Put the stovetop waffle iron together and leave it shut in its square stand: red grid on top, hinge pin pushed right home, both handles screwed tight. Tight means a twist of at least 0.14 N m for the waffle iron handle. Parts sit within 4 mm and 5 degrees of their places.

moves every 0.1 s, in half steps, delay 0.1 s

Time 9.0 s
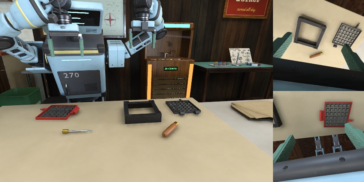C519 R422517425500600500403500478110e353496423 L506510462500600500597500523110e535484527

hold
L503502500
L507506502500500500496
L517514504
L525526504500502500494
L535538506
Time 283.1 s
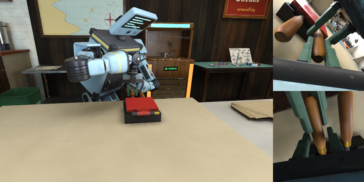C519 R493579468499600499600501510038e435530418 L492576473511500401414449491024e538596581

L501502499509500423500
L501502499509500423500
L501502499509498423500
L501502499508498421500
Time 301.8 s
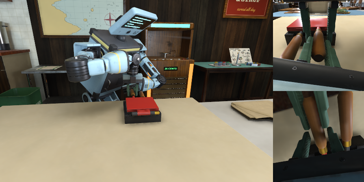C519 R493579468499600500600501510038e435530418 L493577473510499401405531490024e549585573

L500500500507500424500
L500500497507500424500
L500500497507500424500
L500500500507500424500
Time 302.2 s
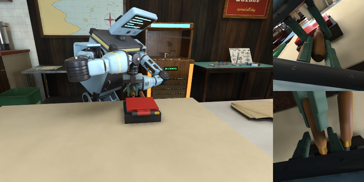C519 R493579468499600499600501510038e435530418 L493577473510500401439579493024e554575565

L500498500507500424500
L500498500506500431500
L499498499506500444500
L499498499504500459500
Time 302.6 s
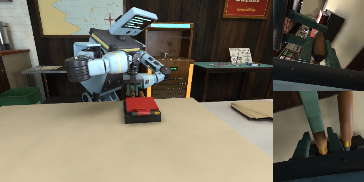C519 R493579468499600500600501510038e435530418 L493577473510500401489599499024e557564558

L500500500502500472500
L500498500502500475500
L500498500503500476500
L500498500501500483500
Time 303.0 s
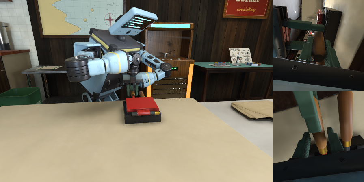C519 R493579468499600500600501510038e435530418 L493577473510500401513599501024e557557553

hold
hold
L500500500500500500514
hold
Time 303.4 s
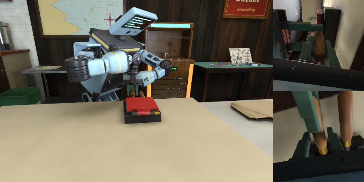C519 R493579468499600500600501510038e435530418 L493577473510500401518598502024e557551549

hold
hold
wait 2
L500500500499500511500
L500500500495500542500
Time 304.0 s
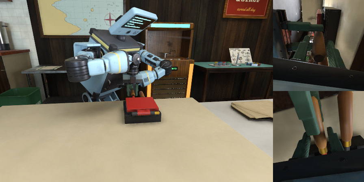C519 R493579468499600500600501510038e435530418 L493577473510500401517599502038e557551549

L500500500493500570500
L500500500492500582500
L499500501491500583500
L499502501491502583500
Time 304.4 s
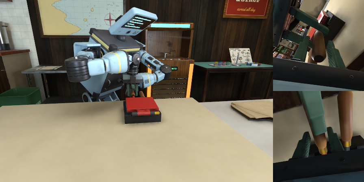C519 R493579468499600500600501510038e434530418 L493577473511500401472596497038e557561556

L500500500491502580500
L503500500491500580500
L501500501491500583500
L500500500491500583500
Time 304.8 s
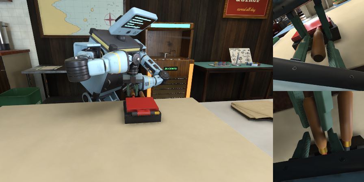C519 R493579468499600500600501510038e434530418 L493577473510500401416554491038e554575565

L500500500491500580500
L500500500492500579500
L499500501491500577500
L499500501491500575500
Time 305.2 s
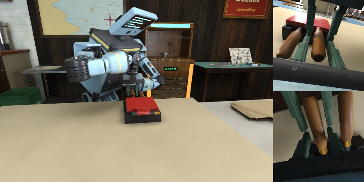C519 R493579468499600500600501510038e434530418 L493577473510500401401502490038e548587574

L500500500493500576500
L500498500491502577500
L500500500491500577500
L500502500493500576500
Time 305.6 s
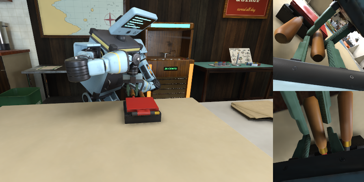C519 R493579468499600500600501510038e434530418 L493576473510499401421439492038e539596581

L499500501493500576500
L500500500491500577500
L500500500491500572500
L500500500496500547500
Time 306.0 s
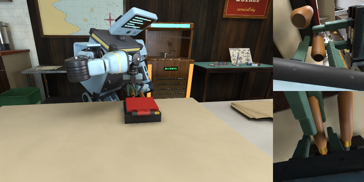C519 R493579468499600500600501510038e434530418 L493577473511499401469405497038e527603588

hold
L500498500499500501500
hold
hold
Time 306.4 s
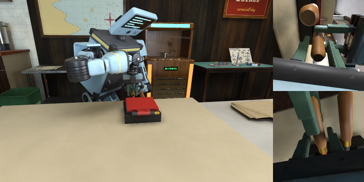C519 R493579468499600500600501510038e434530418 L493576473511499401482402499038e522605590

L500500500500500500497
hold
L500500500500500500497
hold
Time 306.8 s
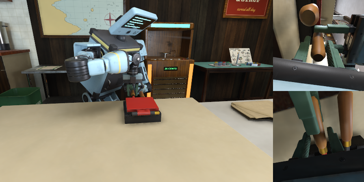C519 R493579468499600500600501510038e434530418 L493576473511499401482402499032e522605590

L500500500500500500497
hold
L500500500500500500497
hold
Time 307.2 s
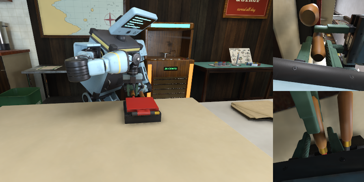C519 R493579468499600500600501510038e435530418 L493577473511499401482402499026e522605590

L500500500500500500497
hold
L500498500500500500497
hold
L500500500500500500497
hold
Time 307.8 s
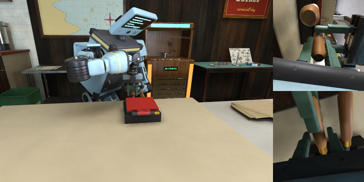C519 R493579468499600500600501510038e434530418 L493577473511499401482402499024e522605590

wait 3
L500498500501500483500
L500498500504500453500
L500498500506500431500
L500500500507500424500
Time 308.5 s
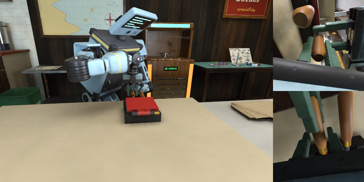C519 R493579468499600500600501510038e435530418 L493577473511500401466406497024e526604588

L500498500506500422500
L500498500506500422500
L500498500507500424500
L500500500507500424500
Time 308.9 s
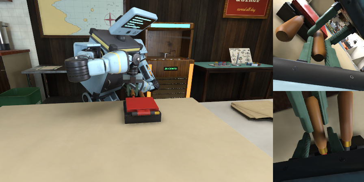C519 R493579468499600500600501510038e435530418 L493577473511499401415447491024e537597582

L500500500507500424500
L500500500509500423500
L500498500509500423500
L500498500507500424500
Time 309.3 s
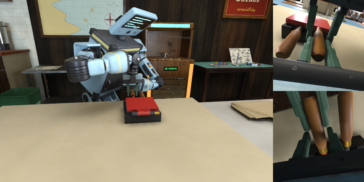C519 R493579468499600500600501510038e435530418 L493577473510500401401504490024e546589576

L500498500507500424500
L500498500507500424500
L500500500507500424500
L500500500508500421500
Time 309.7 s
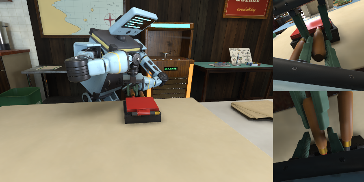C519 R493579468499600500600501510038e435530418 L493577473510500401420560492024e552579568

L500500500508500421500
L500498500507500424500
L500498500507500427500
L499498499507500432500
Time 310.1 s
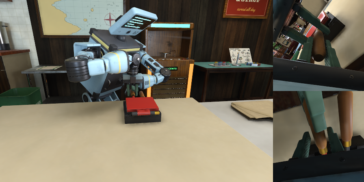C519 R493579468499600500600501510038e435530418 L493577473510500401468595497024e556568561

L499498499506500447500
L500500500502500463500
L500500500503500473500
L500498500503500476500
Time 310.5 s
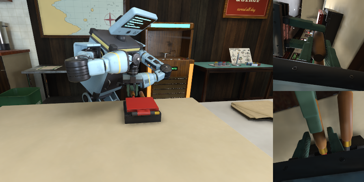C519 R493579468499600500600501510038e435530418 L493577472510500401502600500024e557560555

L500500500501500477500
L500500500502500485500
L500498500500500494500
hold
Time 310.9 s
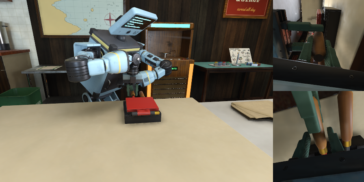C519 R493579468499600500600501510038e435530418 L493577472510500401518598502024e557551549

hold
L500500500500500500514
hold
hold
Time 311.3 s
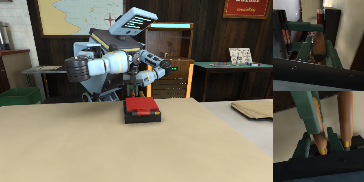C519 R493579468499600500600501510038e435530418 L493577472510500401518598502037e557551549

hold
hold
L500500500498500515500
L500500500496500549500
L500502500494500575500
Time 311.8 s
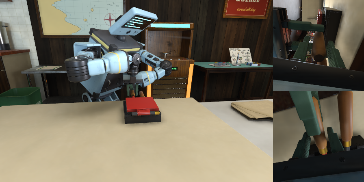C519 R493579468499600500600501510038e434530418 L493577472510500401513599501038e557552550

L500500500491500583500
L500500500491500583500
L501500501492500582500
L500500503491500580500
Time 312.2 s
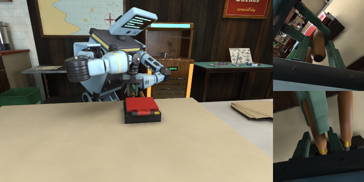C519 R493579468499600500600501510038e434530418 L493577472510500401447585495038e557566559

L500500500489500582500
L500500500489500582500
L500500500491502580500
L500500500492502579500
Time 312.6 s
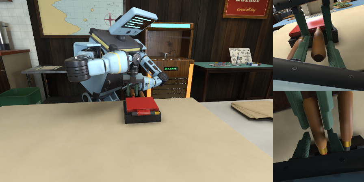C519 R493579468499600500600501510038e434530418 L493577472510499401408537490038e553579568

L500500500493500576500
L499500501491500575500
L500500500490500576500
L500500500491500577500
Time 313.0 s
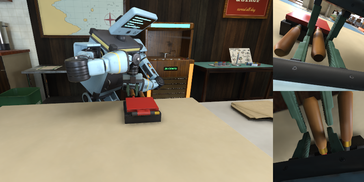C519 R493579468499600500600501510038e434530418 L493577472510499401403478490038e546589576

L500500500493500576500
L500498500493500576500
L500500500493500576500
L500500503493500576500
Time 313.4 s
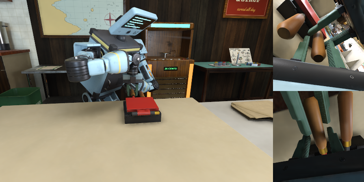C519 R493579468499600500600501510038e434530418 L493577472511499401432427493038e536598583

L501500501491500577500
L500500500491500572500
L499500499496500544500
hold
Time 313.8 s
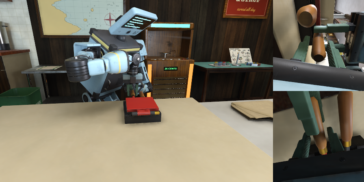C519 R493579468499600500600501510038e434530418 L493577473511499401480402499038e523605589

L500500500
hold
hold
L500500500500500500500
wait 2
L500500500500500500497
hold
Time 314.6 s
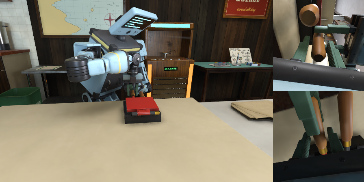C519 R493579468499600500600501510038e434530418 L493577472511499401482402499038e522605590

L500500500500500500497
hold
L500500500500500500497
hold
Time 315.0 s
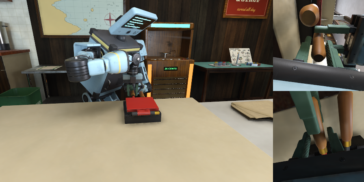C519 R493579468499600500600501510038e435530418 L493577472511499401482402499032e522605590

L500500500500500500497
hold
L500500500500500500497
hold
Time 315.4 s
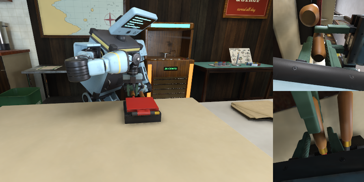C519 R493579468499600500600501510038e435530418 L493577472511499401482402499026e522605590

L500500500500500500497
hold
hold
L500500500500500500497
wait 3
L500500500501500483500
L500500500504500451500
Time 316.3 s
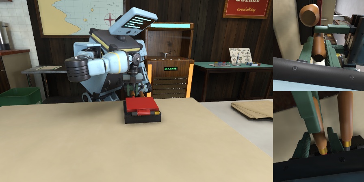C519 R493579468499600500600501510038e434530418 L493577472511499401480402498024e522605590

L500500500507500430500
L500500500506500422500
L500500500506500422500
L500500500507500424500
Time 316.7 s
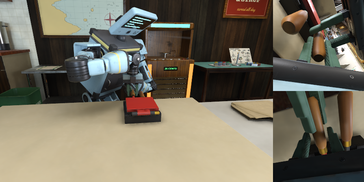C519 R493579468499600500600501510038e434530418 L493577472511499401433426494024e532601585

L500500500507500424500
L500500500509500423500
L500500500509500423500
L500500500507500424500
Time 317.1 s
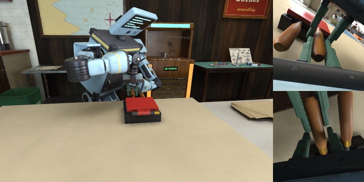C519 R493579468499600500600501510038e435530418 L493577472511499401403476490024e542593579

L500500500507500424500
L500500500507500424500
L500500500507500424500
L500500500509500423500
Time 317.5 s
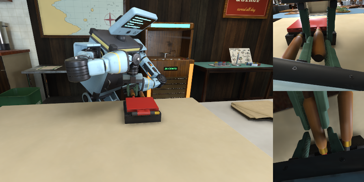C519 R493579468499600500600501510038e435530418 L493577472510499401407535490024e550584572

L500500500509500423500
L500500500507500424500
L500500500507500424500
L500500500507500424500
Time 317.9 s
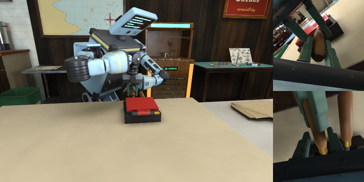C519 R493579468499600500600501510038e435530418 L493577472510500401443582494024e555574564

L500500500507500427500
L500500500507500432500
L499500499506500447500
L499500499504502465500
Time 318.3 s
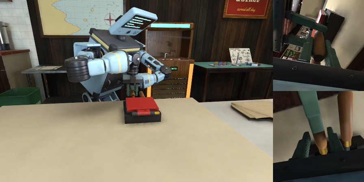C519 R493579468499600500600501510038e435530418 L493577472511500401493600499024e557563557

L500500500503502473500
L500500500503500476500
L500500500501500477500
L500500500501500486500
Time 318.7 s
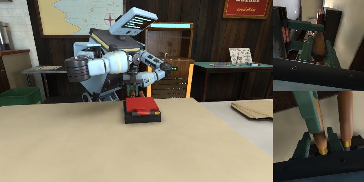C519 R493579468499600500600501510038e435530418 L493577472510500401514599501024e557556552

hold
hold
L500500500500500500514
hold
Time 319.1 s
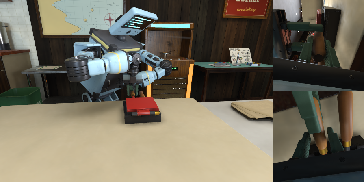C519 R493579468499600500600501510038e435530418 L493577472510500401518598502024e557551549

hold
hold
hold
L500500500499500520500
L500500500494500553500
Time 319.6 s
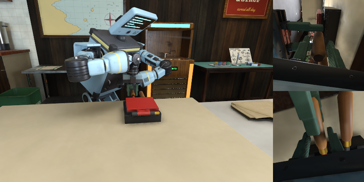C519 R493579468499600500600501510038e435530418 L493577472510500401516599502038e557551549

L500500500491500575500
L500500500492500582500
L500500500491500583500
L501500501491500583500
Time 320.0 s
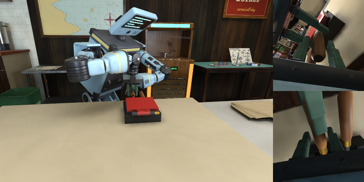C519 R493579468499600500600501510038e434530418 L493577472511500401460592496038e557562556

L501500501492502582500
L500498500491502580500
L500500500491500580500
L499502501491500580500
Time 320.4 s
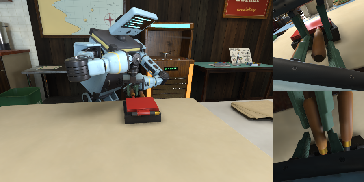C519 R493579468499600500600501510038e434530418 L493577472510500400414550491038e554576566

L499500501491500577500
L500500500493500576500
L500500500493500576500
L500500500491500577500
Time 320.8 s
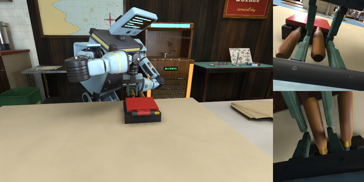C519 R493579468499600500600501510038e434530418 L493577472510500401401492490038e548587574

L500500500490500576500
L500500500493500576500
L500500500493500576500
L499500501491500577500
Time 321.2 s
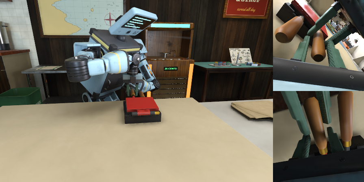C519 R493579468499600500600501510038e434530418 L493577472510500401423437492038e538596582

L500500500493500576500
L500500500493500576500
L500500500492500569500
L500500500495500539500
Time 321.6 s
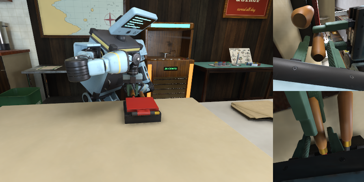C519 R493579468499600500600501510038e434530418 L493577472511499401471404497038e526604588

hold
hold
L500500500500500500500
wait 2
L500500500500500500497
hold
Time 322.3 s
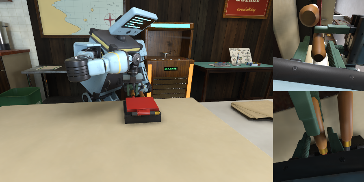C519 R493579468499600500600501510038e434530418 L493577472511499401482402499038e522605590

L500500500500500500497
hold
L500500500500500500497
hold
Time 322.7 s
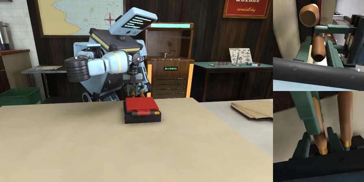C519 R493579468499600500600501510038e435530418 L493577472511499401482402499032e522605590

L500500500500500500497
hold
L500500500500500500497
hold
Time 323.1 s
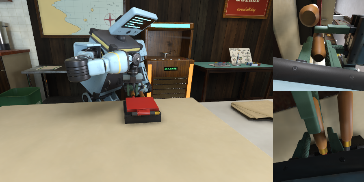C519 R493579468499600500600501510038e435530418 L493577472511499401482402499026e522605590

L500500500500500500497
hold
hold
L500500500500500500497
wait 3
L500500500501500492500
L500500500502500463500
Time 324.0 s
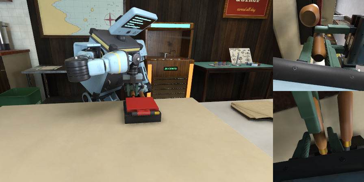C519 R493579468499600500600501510038e435530418 L493577472511499401482402499024e522605590

L500500500507500435500
L500498500507500424500
L500500500507500424500
L500498500507500424500
